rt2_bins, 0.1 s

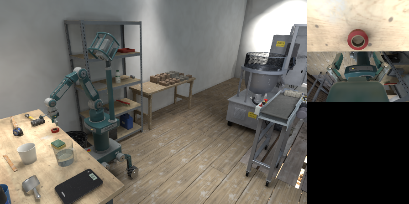R 451 48 965, -1 0 -100, 0 -100 0, 70. Base. Camera 975 1613 1763, -70 -61 -38, -66 75 1

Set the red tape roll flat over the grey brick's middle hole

0 130 127 118 128 128 128 1 128 128 128
